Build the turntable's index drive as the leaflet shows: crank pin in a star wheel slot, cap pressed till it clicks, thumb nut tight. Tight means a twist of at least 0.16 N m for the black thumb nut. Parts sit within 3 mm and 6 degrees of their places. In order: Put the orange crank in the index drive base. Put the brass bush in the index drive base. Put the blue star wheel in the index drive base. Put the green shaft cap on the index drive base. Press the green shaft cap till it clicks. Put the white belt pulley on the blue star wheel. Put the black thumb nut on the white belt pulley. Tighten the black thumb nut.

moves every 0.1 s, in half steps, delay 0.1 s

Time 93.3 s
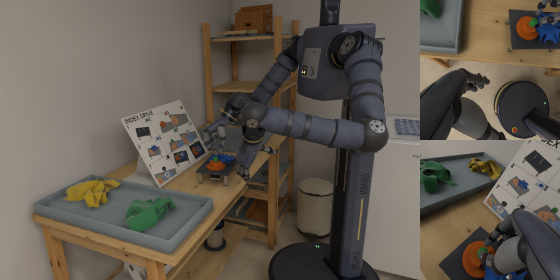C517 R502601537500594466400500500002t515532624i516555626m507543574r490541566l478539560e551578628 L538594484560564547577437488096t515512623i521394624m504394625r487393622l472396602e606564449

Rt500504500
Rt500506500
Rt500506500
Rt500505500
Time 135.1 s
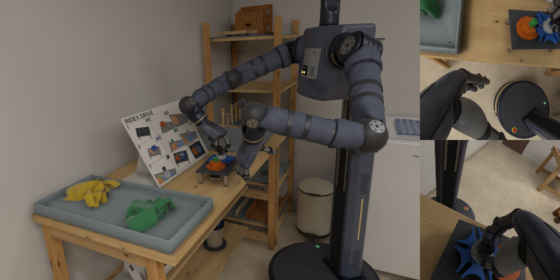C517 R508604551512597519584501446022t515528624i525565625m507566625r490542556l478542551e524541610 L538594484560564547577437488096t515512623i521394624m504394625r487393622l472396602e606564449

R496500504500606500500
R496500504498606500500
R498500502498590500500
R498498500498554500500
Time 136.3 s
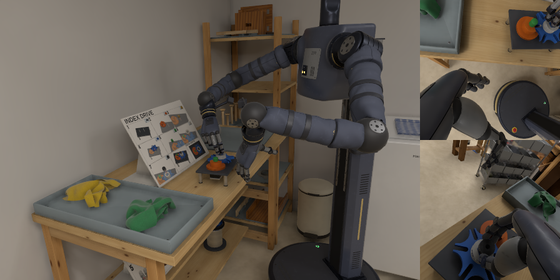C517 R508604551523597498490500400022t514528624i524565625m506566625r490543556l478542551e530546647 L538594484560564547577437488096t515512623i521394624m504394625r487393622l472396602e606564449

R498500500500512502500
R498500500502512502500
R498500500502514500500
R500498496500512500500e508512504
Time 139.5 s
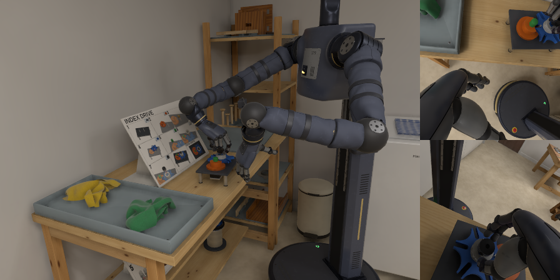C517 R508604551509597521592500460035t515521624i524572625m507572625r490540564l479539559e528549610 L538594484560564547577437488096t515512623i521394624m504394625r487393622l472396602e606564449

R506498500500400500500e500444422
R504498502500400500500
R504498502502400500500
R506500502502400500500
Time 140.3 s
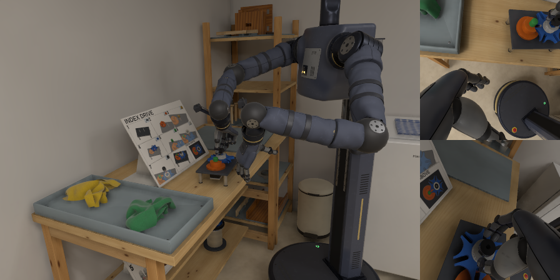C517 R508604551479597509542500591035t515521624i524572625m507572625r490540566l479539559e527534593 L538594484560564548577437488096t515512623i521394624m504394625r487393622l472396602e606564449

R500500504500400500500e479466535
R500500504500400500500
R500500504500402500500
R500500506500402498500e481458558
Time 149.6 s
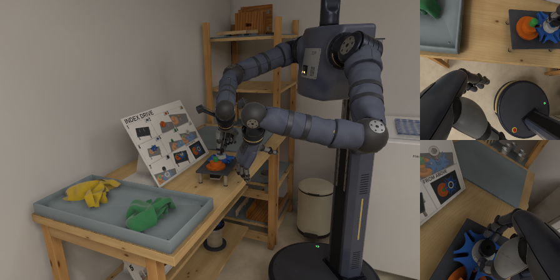C517 R508604551478597506525500597035t514522624i524572625m507572625r490540566l479539560e526535595 L538594484560564548577437488096t515512623i521394624m504394625r487393622l472396602e606564449

R500500504500400500500
R500500504500400500500
R500500504500402500500
R498500504500402500500
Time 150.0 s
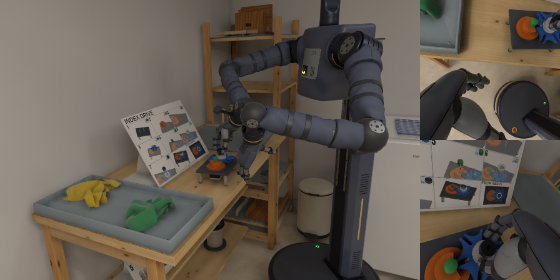C517 R508604551480597489451500587035t514522624i524572625m507572625r490540566l479539560e522531606 L538594484560564548577437488096t515512623i521394624m504394625r487393622l472396602e605564449

R498498504502400500500
R498498504502400498500
R496500502500402498500
R496500502498404500500
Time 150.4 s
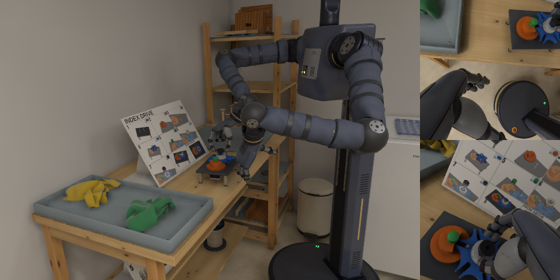C517 R508604551493598479404500529035t514522624i524572625m507572625r490540566l479539560e519520620 L538594484560564548577437488096t515512623i521394624m504394625r487393622l472396602e606564449

R498498502498434500500
hold
R498500498500496500500
hold
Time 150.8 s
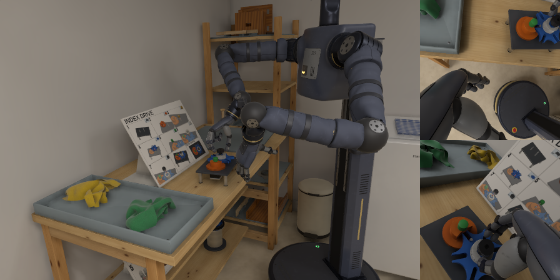C517 R508604552502597478400500491035t514522624i524572625m507572625r490540566l479539560e519513631 L538594484560564547577437488096t515512623i521394624m504394625r487393622l472396602e606564449

Rt501502500i500497500m500498500
Rt501504500i500495500m500495500
Ri500495500
Rt500503501i500495500m500495500
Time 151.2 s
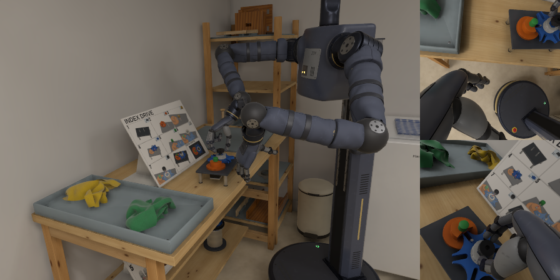C517 R508604552502598478400500490029t515524624i524568625m507569625r490540566l479539560e519513631 L538594484560564547577437488096t515512623i521394624m504394625r487393622l472396602e606564449

Rt500498500i500495500m500495500
Ri500495500m500495500
Rt500503500i500499500m500499500
Rt500510498i499497498m500497498r500500498l500501498
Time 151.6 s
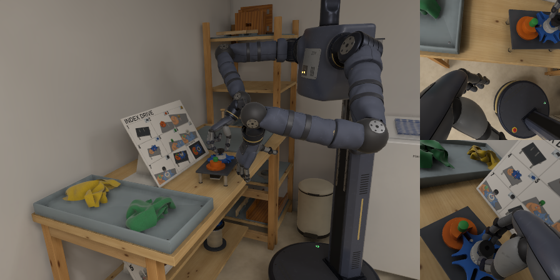C517 R507604551502598478400500491026t515523624i524563626m507564626r490540566l479539560e519513631 L538594484560564547577437488096t515512623i521394624m504394625r487393622l472396602e605564449

Rt501516497i499494498m499495497r500500497l500500497
Rt501516496i499492498m499493497
R500500500500502500500t501511498i499494498m500495498r500500497l501500497
R500500500500522500500t501509498r500500497
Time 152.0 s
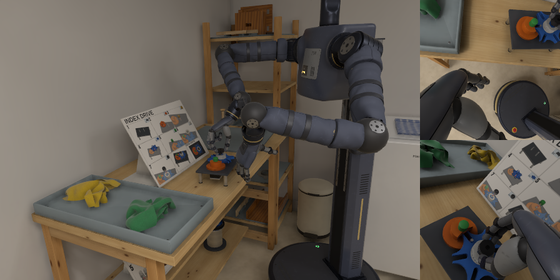C517 R508604551502597478400500491022t515526624i524564625m506564625r490540564l479539557e519514631 L538594484560564547577437488096t515512623i521394624m504394625r487393622l472396602e605564449

R502500500500550500500l501501498
R504500498500576500500t501510498i499495499r500500497l500500498
R504500498500594500500t501511498l500500498
R504500496500602500500t502513497i499494498m499495498r500500497l500500498
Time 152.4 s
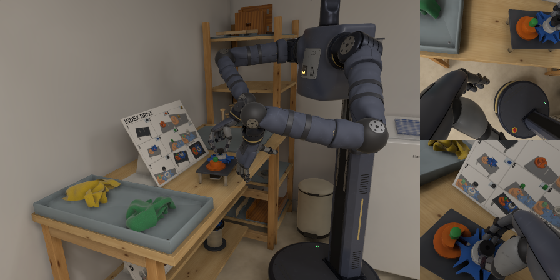C517 R508604551492597479406500534023t514526624i523564625m507564625r491540560l479540554e519519624 L538594484560564547577437488096t515512623i521394624m504394625r487393622l472396602e606564449

R504500496500604500500t502514497i499493498m499494498l500501498
R502500496500606500500t503515496m500493498r499501498
R502500496502606500500l500501499e520528424
R502500494502606500500l500501499
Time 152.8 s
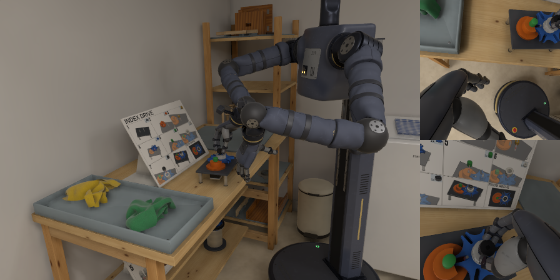C517 R508604551480597490458500591022t514527624i524563625m506564625r490540557l479540552e521530608 L538594484560564547577437488096t515512623i521394624m504394625r487393622l472396602e605564449

R500500492500606502500r500501499
R498500494498604500500
R498500496498604500500
R496500496500604500500i499491497m499491496r500502499e517512468
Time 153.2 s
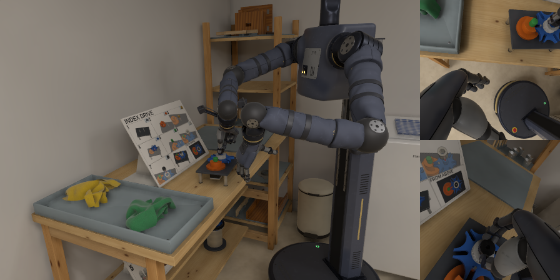C517 R508604551479597508536500593022t514527624i524564625m507565625r490541557l478541551e526537596 L538594484560564547577437488096t515512623i521394624m504394625r487393622l472396602e606564449

R496500496500604500500
R496500496500604502500e504500496
R494500498498604502500
R494500498498604502500t503514497m500493498
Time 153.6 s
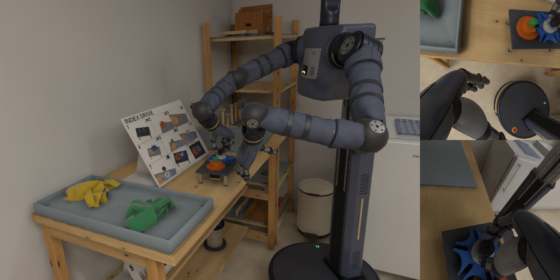C517 R508604551491597521592500539022t515527624i524564625m506564625r490543556l478541551e529539591 L538594484560564547577437488096t515512623i521394624m504394625r487393622l472396602e606564449

R494500500498604500500
R494500502500604500500
R494500502500606502500t502512497i498492498m500494498l500501500
R494500504500606502500t502514496i498491497
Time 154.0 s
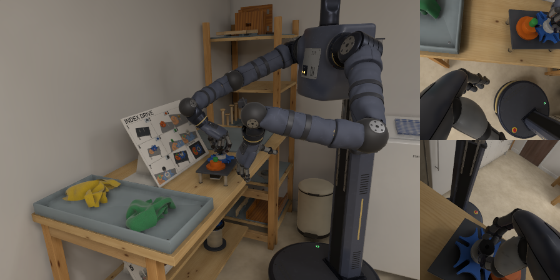C517 R508605551509597522592500461022t516527624i524564625m506564625r490543556l478541551e526542604 L538594484560564548577437488096t515512623i521394624m504394625r487393622l472396602e606564449

R496500506498604502500t501514496
R496500506498604502500
R496500506498606500500e529528621
R498500506498602500500
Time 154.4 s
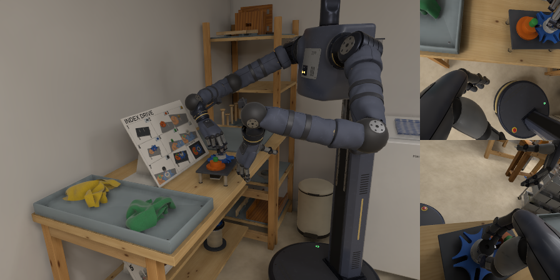C517 R508605551521597509536501407022t516527624i524564625m506564625r490543556l478542551e527548630 L538594484560564548577437488096t515512623i521394624m504394625r487393622l472396602e606564449

R500500506500596502500
R502500502500574502500e535526557
R502500500498542502500e541552523
R502496492498522502500t501512497i498493498m500495498e552580487
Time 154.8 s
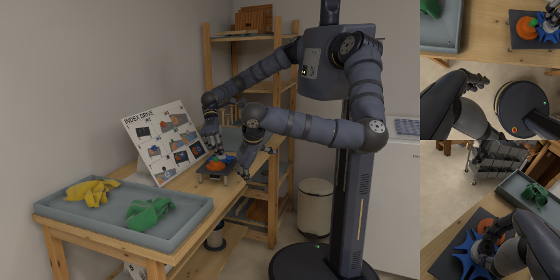C517 R508605551522597495475500403022t515527624i524564625m506564625r490543556l478542551e534553648 L538594484560564548577437488096t515512623i521394624m504394625r487393622l472396602e606564449

R502494492500516502500t502510497i498494498m500496498e575610456
R500498502500518500500t502514497e581606446
R500502504500518500500t503516496m500496499e565574456
R500500502502518502500t503516496i499493498m500495498e551550461
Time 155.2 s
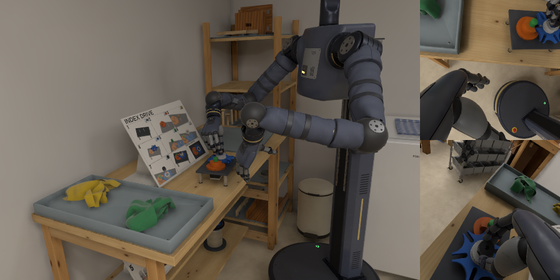C517 R508604551521597491461499408022t515526624i523564625m506564625r490543556l478542551e549573642 L538594484560564547577437488096t515512623i521394624m504394625r487393622l472396602e605564449

R500500500502518500500e549544455
R500500500500516500500i499492498e549540451
R500500500500516500500t502513496i499493498e545536453
R500500500502516500500t502515496i499492498e543530455
